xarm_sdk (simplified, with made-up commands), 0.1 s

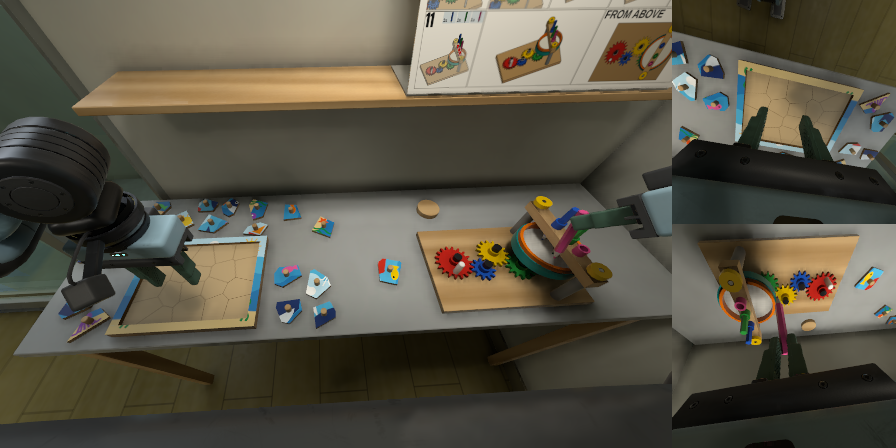R 413 -381 967, 48 9 -87, -20 98 -1, 11. L 393 238 892, 0 0 -100, 0 100 0, 45. Base. Head -3 52. Camera 211 -4 1238, 62 -3 -78, -5 -100 0
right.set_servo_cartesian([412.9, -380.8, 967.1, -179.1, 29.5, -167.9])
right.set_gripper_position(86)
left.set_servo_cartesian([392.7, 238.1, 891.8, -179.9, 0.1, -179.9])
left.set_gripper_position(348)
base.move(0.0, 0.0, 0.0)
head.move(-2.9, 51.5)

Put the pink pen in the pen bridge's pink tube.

right.set_servo_cartesian([412.9, -406.9, 972.4, -179.3, 35.3, -161.0])
right.set_gripper_position(1)
base.move(-0.1, 0.1, 0.0)
head.move(-3.0, 51.5)
